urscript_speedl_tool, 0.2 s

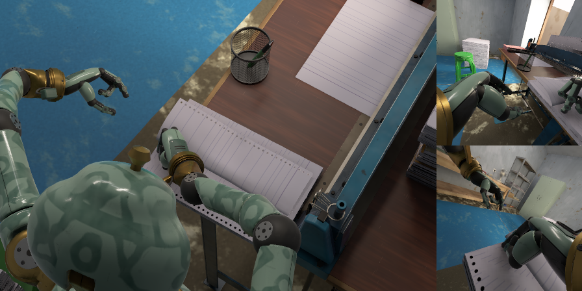R -125 1280 586, -35 91 23, -3 -26 97, 0, tips 18 37 67, 15 39 104, 5 36 62. L -214 1260 683, 70 57 -42, -51 0 -86, 19, tips 13 -17 104, 13 -62 105, 5 -36 62. Camera 1309, -1 91 42, 100 1 0

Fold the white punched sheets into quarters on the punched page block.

speedl(in_tool([0.014, 0.016, -0.039, 0.00, 0.00, 0.00]), a=5) # right
rq_move(255) # right
set_thumb([0.000, 0.000, 0.000]) # right
set_index([0.004, -0.002, -0.004]) # right
set_middle([0.000, 0.000, 0.000]) # right
speedl(in_tool([-0.004, -0.005, 0.000, 0.00, 0.00, 0.00]), a=5) # left
rq_move(193) # left
set_thumb([0.000, 0.000, 0.000]) # left
set_index([0.000, 0.000, 0.000]) # left
set_middle([0.000, 0.000, 0.000]) # left
